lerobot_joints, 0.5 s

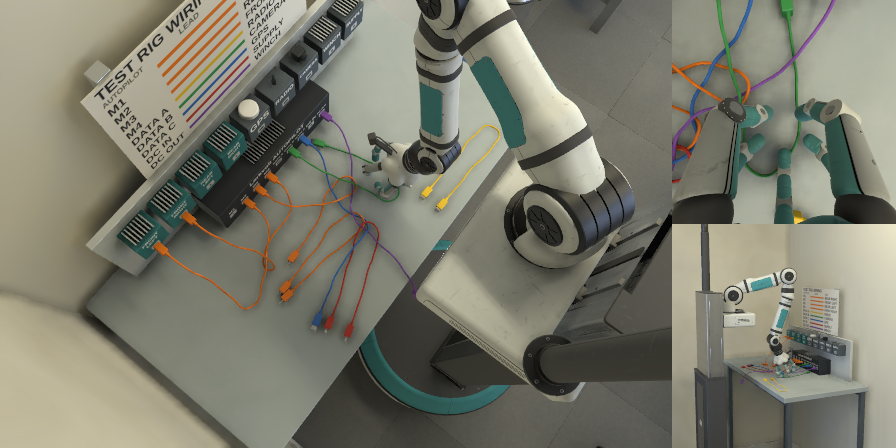R joints 19 65 134 -18 -42 130, 397 -63 878, 42 7 -91, -62 -71 -34, 52, tips 0 -34 147, 32 -10 146, 20 27 146, -20 27 146, -32 -10 147. Torso joints 918. Base. Camera 192 420 2126, 16 -24 -96, -79 -61 2
{"j1.pos": 19.4, "j2.pos": 64.5, "j3.pos": 133.9, "j4.pos": -17.8, "j5.pos": -42.2, "j6.pos": 130.2, "grip.pos": 33, "thumb_x.pos": 0.0, "thumb_y.pos": -33.9, "thumb_z.pos": 146.5, "index_x.pos": 32.3, "index_y.pos": -10.2, "index_z.pos": 146.3, "middle_x.pos": 19.6, "middle_y.pos": 27.4, "middle_z.pos": 146.5, "ring_x.pos": -19.6, "ring_y.pos": 27.4, "ring_z.pos": 146.5, "little_x.pos": -31.9, "little_y.pos": -10.2, "little_z.pos": 146.6, "t1.pos": 918.1, "forward.pos": 0.0, "left.pos": 0.0, "turn_left.pos": 0.0}

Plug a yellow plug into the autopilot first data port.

{"j1.pos": 34.1, "j2.pos": 64.1, "j3.pos": 132.3, "j4.pos": -28.0, "j5.pos": -38.6, "j6.pos": 125.2, "grip.pos": 33, "thumb_x.pos": 0.0, "thumb_y.pos": -33.8, "thumb_z.pos": 146.1, "index_x.pos": 32.5, "index_y.pos": -10.2, "index_z.pos": 146.3, "middle_x.pos": 19.7, "middle_y.pos": 27.5, "middle_z.pos": 146.4, "ring_x.pos": -19.7, "ring_y.pos": 27.9, "ring_z.pos": 146.6, "little_x.pos": -32.2, "little_y.pos": -10.2, "little_z.pos": 146.3, "t1.pos": 918.0, "forward.pos": 0.1, "left.pos": 0.0, "turn_left.pos": 0.0}
